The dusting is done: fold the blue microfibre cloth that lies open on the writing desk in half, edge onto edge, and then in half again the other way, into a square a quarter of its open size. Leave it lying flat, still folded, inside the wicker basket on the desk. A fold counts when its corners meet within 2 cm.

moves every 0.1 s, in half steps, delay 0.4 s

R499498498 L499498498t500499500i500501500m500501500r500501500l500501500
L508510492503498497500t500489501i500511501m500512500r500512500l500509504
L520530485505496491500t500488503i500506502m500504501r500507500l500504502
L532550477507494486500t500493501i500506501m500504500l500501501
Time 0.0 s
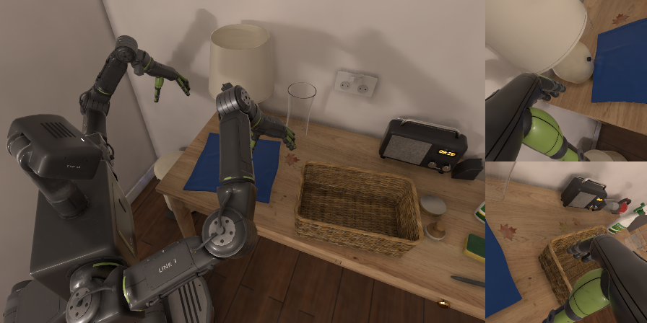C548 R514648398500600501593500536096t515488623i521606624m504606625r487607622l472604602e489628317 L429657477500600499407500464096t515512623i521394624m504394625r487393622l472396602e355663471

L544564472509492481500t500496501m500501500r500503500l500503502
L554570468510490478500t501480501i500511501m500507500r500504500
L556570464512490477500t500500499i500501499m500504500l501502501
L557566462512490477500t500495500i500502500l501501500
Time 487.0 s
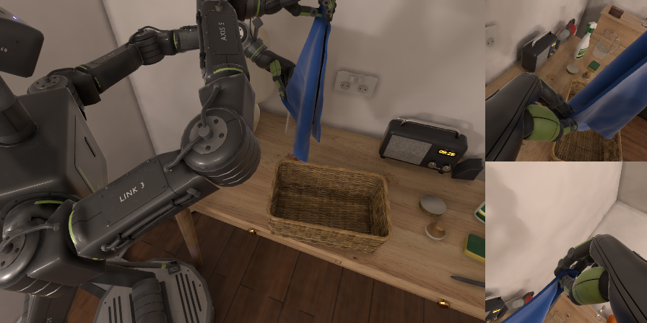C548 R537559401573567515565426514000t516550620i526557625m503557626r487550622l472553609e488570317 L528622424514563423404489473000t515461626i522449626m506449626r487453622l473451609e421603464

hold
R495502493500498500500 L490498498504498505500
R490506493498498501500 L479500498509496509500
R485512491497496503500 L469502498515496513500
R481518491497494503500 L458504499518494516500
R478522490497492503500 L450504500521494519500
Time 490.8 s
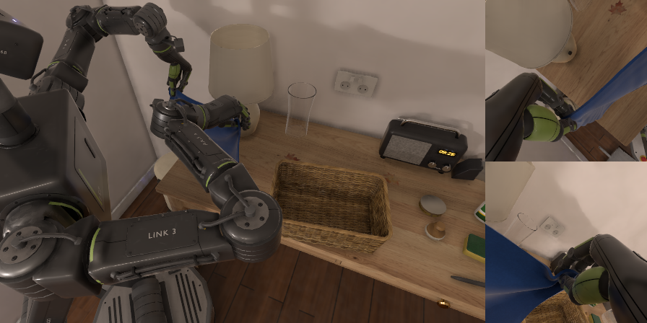C548 R491627396542587524561453564000t516550620i526557625m503557626r487550622l472553609e498599304 L443628440471593477436463432000t515461625i522449626m508448626r487453622l473451609e376590474

hold
hold
hold
hold
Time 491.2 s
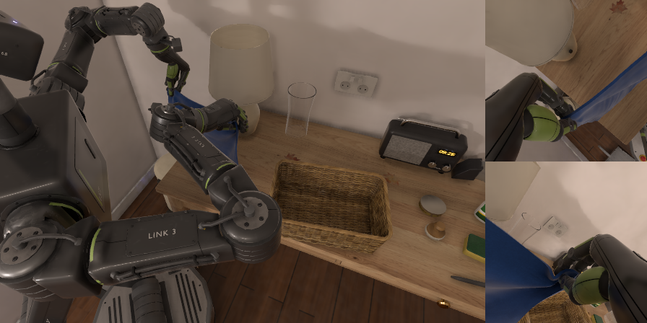C548 R490628395542587525560453565000t516550620i526557625m503557626r487550622l472553609e498600304 L442628440471593477437463432000t515461625i522449626m508448626r487453622l473451609e376590474

hold
hold
hold
hold
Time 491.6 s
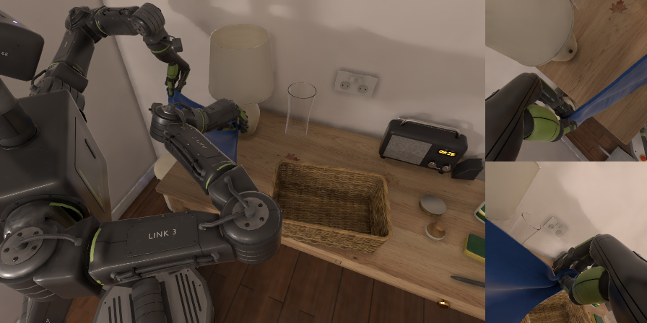C548 R490628395542587525560453565000t516550620i526557625m503557626r487550622l472553609e498600304 L442628440471593477437463432000t515461625i522449626m508448626r487453622l473451609e376590474

hold
hold
hold
hold
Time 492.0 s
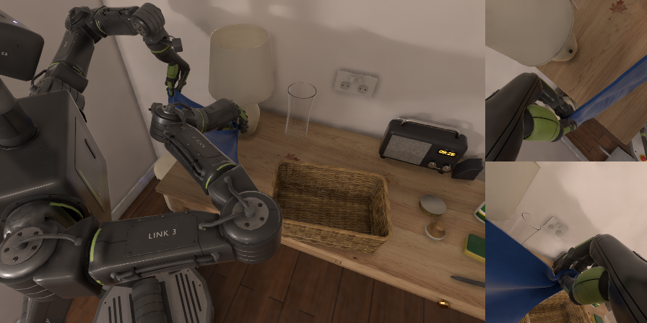C548 R490628395542587525560453565000t516550620i526557625m503557626r487550622l472553609e498600304 L442628440471593477437463432000t515461625i522449626m508448626r487453622l473451609e376590474

hold
hold
hold
hold
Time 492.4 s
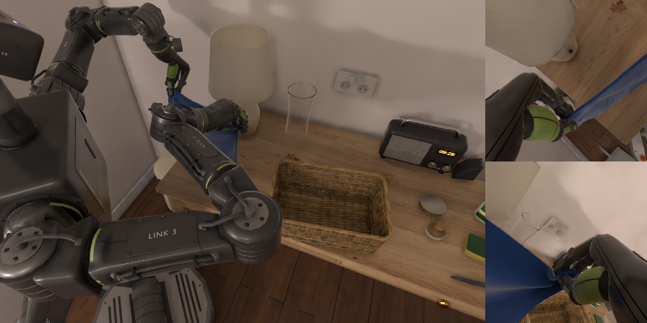C548 R490628395542587525560453565000t516550620i526557625m503557626r487550622l472553609e498600304 L442628440471593477437463432000t515461625i522449626m508448626r487453622l473451609e376590474

R498500496 L497498497
R498502495 L495502498
R497506493 L494504496
R498510490 L491510495
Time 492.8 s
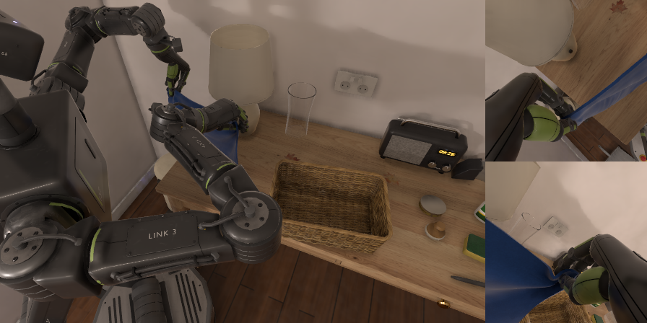C548 R490628395542587525560453565000t516550620i526557625m503557626r487550622l472553609e498600304 L442628440471593477437463432000t515461625i522449626m508448626r487453622l473451609e376590474

R497514488 L490514493
R497516488 L490516493
R495516489 L490516493
R496516491 L491516495
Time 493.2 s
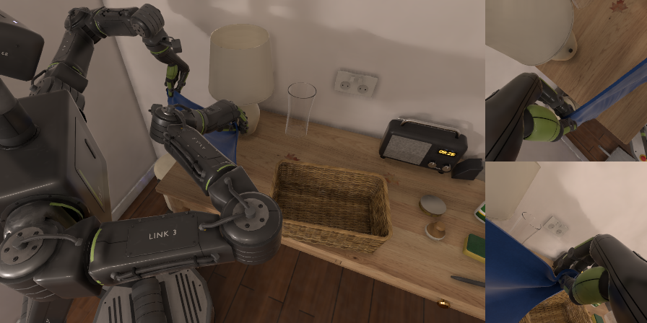C548 R490630395542587525560453565000t516550620i526557625m503557626r487550622l472553609e499601303 L441629440471593477437463432000t515461625i522449626m508448626r487453622l473451609e375591474

R496516491 L493516494
R495516493 L495514493502500499500
R495514493 L497512493
R496510495 L498508495501500497500
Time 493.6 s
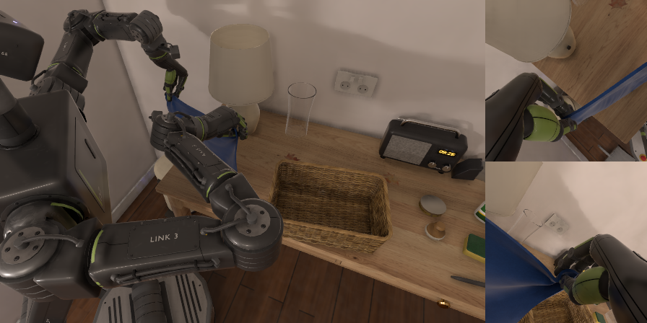C548 R489634393542587525560453565000t516550620i526557625m503557626r487550622l472553609e499603302 L440634440471593477437463432000t515461625i522449626m508448626r487453622l473451609e373593474

R498506496 L498504496
L498500496
R498498496
hold
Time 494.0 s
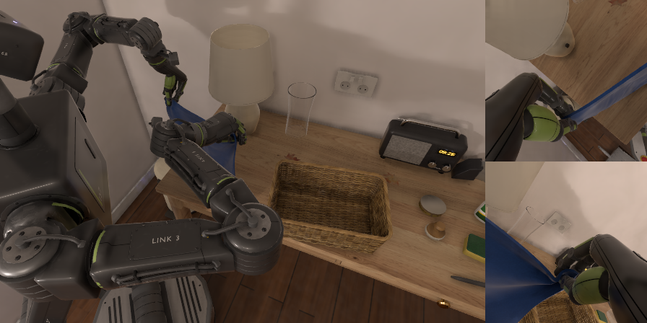C548 R489637392542587525560453565000t516550620i526557625m503557626r487550622l472553609e499606302 L439637439472593477437464432000t515461625i522449626m508448626r487453622l473451609e372594474

hold
hold
hold
hold
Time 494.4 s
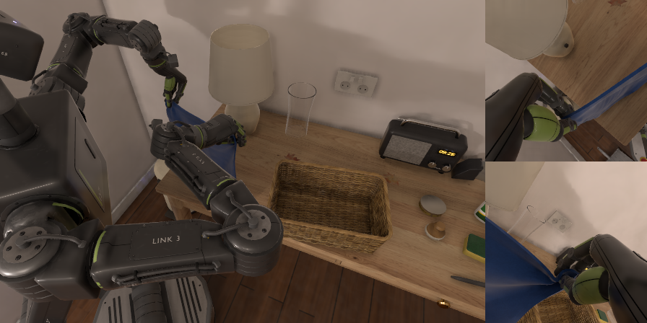C548 R489638392542587525560453565000t516550620i526557625m503557626r487550622l472553609e499606302 L439637439472593477436464432000t515461625i522449626m508448626r487453622l473451609e372594474

hold
hold
hold
hold
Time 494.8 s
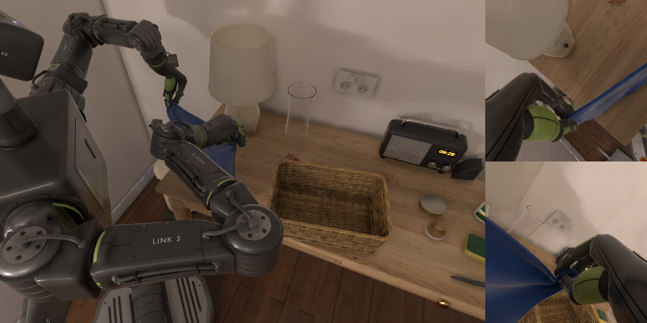C548 R489638392542587525560453565000t516550620i526557625m503557626r487550622l472553609e499606302 L439637439472593477436464432000t515461625i522449626m508448626r487453622l473451609e372594474

hold
hold
hold
hold
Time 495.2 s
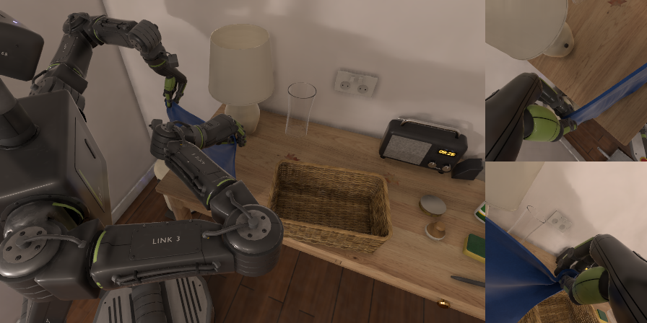C548 R489638392542587525560453565000t516550620i526557625m503557626r487550622l472553609e499606302 L439637439472593477436465432000t515461625i522449626m508448626r487453622l473451609e372594474

hold
hold
hold
hold
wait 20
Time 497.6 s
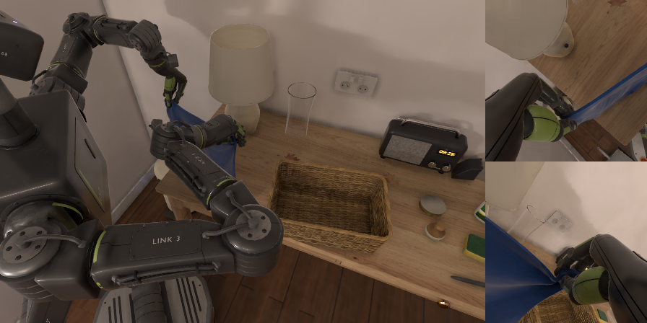C548 R489638392542587525560453565000t516550620i526557625m503557626r487550622l472553609e499606302 L439637439472593477436465432000t515461625i522449626m508448626r487453622l473451609e372594474

hold
hold
hold
hold
hold
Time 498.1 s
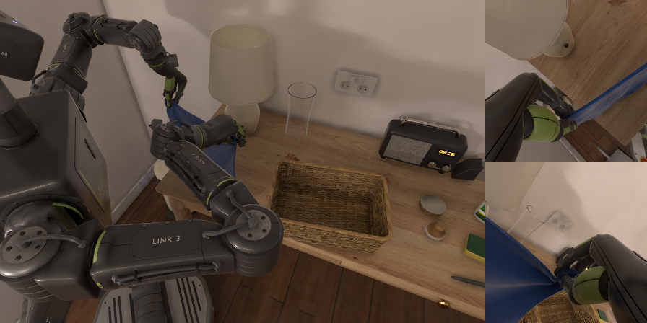C548 R489638392542587525560453565000t516550620i526557625m503557626r487550622l472553609e499606302 L439637439472593477436465432000t515461625i522449626m508448626r487453622l473451609e372594474

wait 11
R503498503 L503500503
R510500509 L509502509502500499500
R519506518 L516504517504500498500
R524510524e499500512 L523508523505500496500e503496501
R527514527502500499500 L528514529506500493500
R528518529504500498500 L529518531508500492500
R526526530503500497500 L526524528509500491500
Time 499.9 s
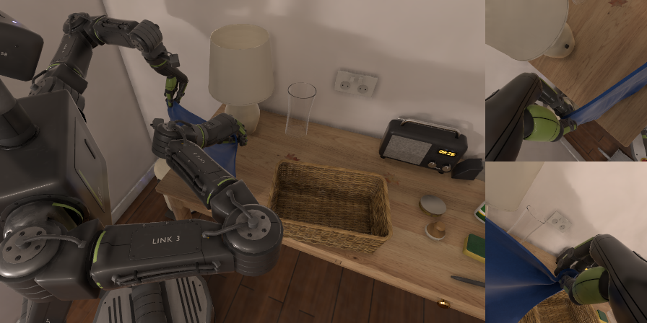C548 R491638394542587524560453565000t516550620i526557625m503557626r487550622l472553609e499607302 L441638441473594478436466431000t515461625i522449626m508448626r487453622l473451609e373594474

R526528528505500496500 L524526524512500488500
R523534523505500496500 L521530523514500487500
R522536521507500495500e496524511 L520534520516500486500
R520538520507500495500e496522511 L519538518517498484500
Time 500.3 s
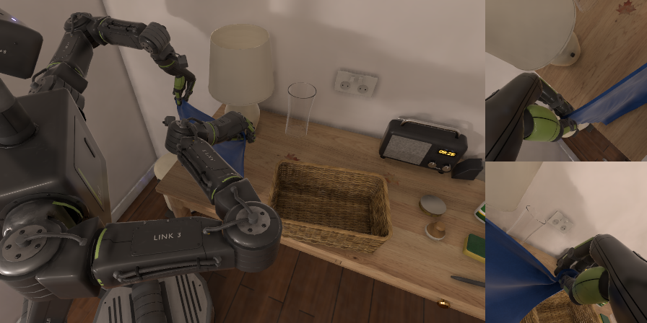C548 R497643401543587525560452564000t516550620i526557625m503557626r487550622l472553609e498609305 L448643448478596483434472430000t515460625i522449626m508448626r487453622l473451609e373595475

R519540518505500496500 L517540519517498484500
R519542518505500496500 L516540517517500484500
R519540518505500496500 L515540515517500484500
R516542517507500495500 L515540515517500484500
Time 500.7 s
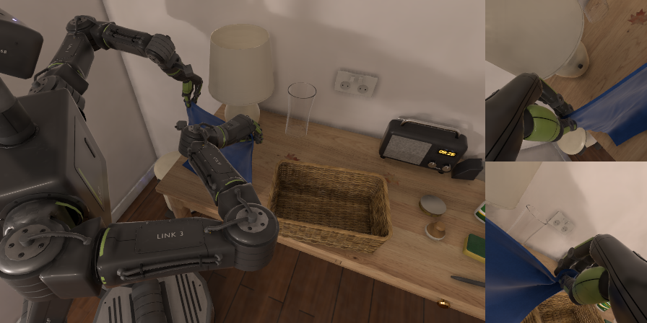C548 R502650407545584528558448562000t516550620i526557625m503557626r487550622l472553609e497614308 L452650453486599492432485428000t515460625i522449626m508448626r487453622l473451609e373597475

R515542515507500495500 L514540516517500484500
R515542513505500496500e490526513 L513540514518500486500
R515538513505500496500e491520515 L512538512516500486500
R511532510505500496500 L509532509514500487500
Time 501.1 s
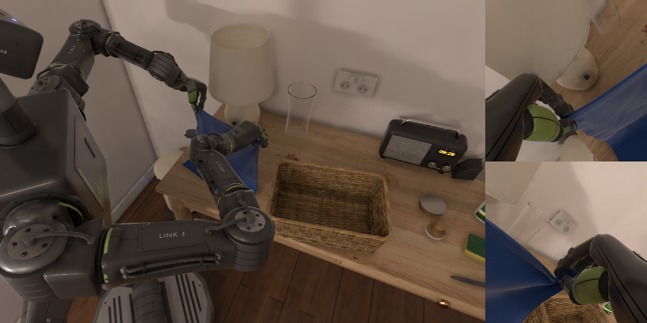C548 R507660412548582531556443560000t516550620i526557625m503557626r487550622l472553609e495622310 L457660458499600506432504427000t515460625i522449626m508448626r487453622l473451609e374601475

R508524508 L507526506510500489500e514506502
R506518504501500497500 L503518503508500492500
R505512502 L503510503507500495500
R500506500502500499500
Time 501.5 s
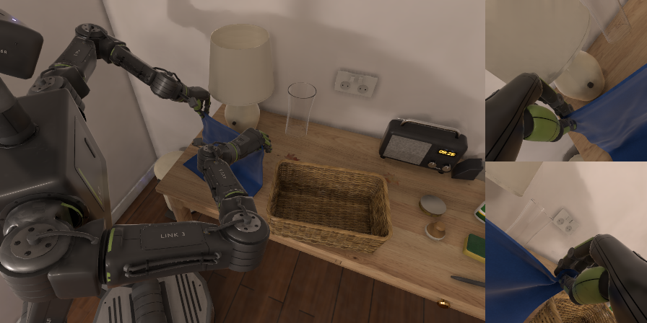C548 R510669415551579534555440558000t516550620i526557625m503557626r487550622l472553609e493627313 L460669462509598517433519428000t515460625i522448626m508448626r487453622l473451609e376604475

L499500498
R498496496
hold
hold
